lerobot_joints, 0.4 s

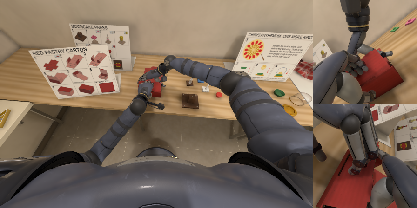R joints 71 15 -89 63 99 -47 -41, 589 29 46, -1 -1 -100, 19 98 -1, 96, tips 15 -37 106, 26 143 97, 4 146 108, -17 142 101, -31 124 85. L joints 7 13 -39 117 -22 -60 38, 510 37 82, 46 -7 -89, -88 14 -46, 46, tips 15 -16 124, 21 -76 125, 4 -77 125, -12 -78 122, -27 -81 109. Torso joints 720. Base. Camera 116 -1 614, 50 0 -87, 0 -100 0
{"right_j1.pos": 70.6, "right_j2.pos": 15.2, "right_j3.pos": -89.4, "right_j4.pos": 63.4, "right_j5.pos": 98.8, "right_j6.pos": -47.5, "right_j7.pos": -40.8, "right_grip.pos": 100, "right_thumb_x.pos": 14.9, "right_thumb_y.pos": -36.8, "right_thumb_z.pos": 106.3, "right_index_x.pos": 25.9, "right_index_y.pos": 143.5, "right_index_z.pos": 97.2, "right_middle_x.pos": 4.4, "right_middle_y.pos": 145.9, "right_middle_z.pos": 108.5, "right_ring_x.pos": -17.3, "right_ring_y.pos": 142.1, "right_ring_z.pos": 100.6, "right_little_x.pos": -30.6, "right_little_y.pos": 123.6, "right_little_z.pos": 85.3, "left_j1.pos": 6.6, "left_j2.pos": 12.5, "left_j3.pos": -39.1, "left_j4.pos": 117.4, "left_j5.pos": -22.1, "left_j6.pos": -60.3, "left_j7.pos": 37.9, "left_grip.pos": 48, "left_thumb_x.pos": 15.4, "left_thumb_y.pos": -15.7, "left_thumb_z.pos": 124.1, "left_index_x.pos": 21.3, "left_index_y.pos": -76.4, "left_index_z.pos": 125.3, "left_middle_x.pos": 3.9, "left_middle_y.pos": -77.2, "left_middle_z.pos": 125.1, "left_ring_x.pos": -12.5, "left_ring_y.pos": -78.3, "left_ring_z.pos": 121.7, "left_little_x.pos": -27.3, "left_little_y.pos": -80.6, "left_little_z.pos": 109.1, "t1.pos": 719.7, "forward.pos": 0.0, "left.pos": 0.0, "turn_left.pos": 0.0}

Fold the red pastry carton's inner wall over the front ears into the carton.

{"right_j1.pos": 70.4, "right_j2.pos": 15.0, "right_j3.pos": -89.4, "right_j4.pos": 63.0, "right_j5.pos": 98.8, "right_j6.pos": -47.5, "right_j7.pos": -41.2, "right_grip.pos": 100, "right_thumb_x.pos": 15.2, "right_thumb_y.pos": -36.7, "right_thumb_z.pos": 106.3, "right_index_x.pos": 26.0, "right_index_y.pos": 141.0, "right_index_z.pos": 99.6, "right_middle_x.pos": 4.2, "right_middle_y.pos": 143.8, "right_middle_z.pos": 111.8, "right_ring_x.pos": -16.4, "right_ring_y.pos": 140.5, "right_ring_z.pos": 101.3, "right_little_x.pos": -30.5, "right_little_y.pos": 123.5, "right_little_z.pos": 85.3, "left_j1.pos": 5.9, "left_j2.pos": 12.6, "left_j3.pos": -39.2, "left_j4.pos": 117.8, "left_j5.pos": -23.4, "left_j6.pos": -59.4, "left_j7.pos": 38.3, "left_grip.pos": 50, "left_thumb_x.pos": 15.4, "left_thumb_y.pos": -15.7, "left_thumb_z.pos": 124.2, "left_index_x.pos": 20.3, "left_index_y.pos": -79.4, "left_index_z.pos": 125.3, "left_middle_x.pos": 4.0, "left_middle_y.pos": -78.2, "left_middle_z.pos": 125.5, "left_ring_x.pos": -12.4, "left_ring_y.pos": -78.7, "left_ring_z.pos": 121.7, "left_little_x.pos": -27.1, "left_little_y.pos": -80.7, "left_little_z.pos": 109.0, "t1.pos": 719.5, "forward.pos": 0.1, "left.pos": 0.0, "turn_left.pos": 0.0}
